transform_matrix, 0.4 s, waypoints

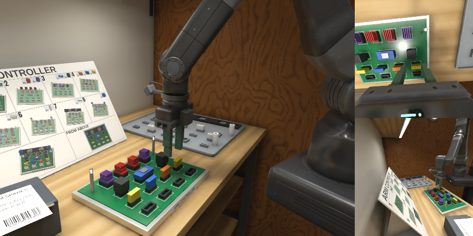R 378 245 80, 0 0 -100, 33 -94 0, 43. Base. Camera -105 638 375, 73 -61 -32, -63 -78 4
matrix: 0.945 0.328 0.000 0.378 0.328 -0.945 0.004 0.245 0.001 -0.003 -1.000 0.080; gripper: 0.043
base: 0.000 0.000 0.000

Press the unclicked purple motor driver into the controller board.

matrix: 0.945 0.328 -0.001 0.448 0.328 -0.945 0.004 0.279 0.001 -0.004 -1.000 0.090; gripper: 0.000
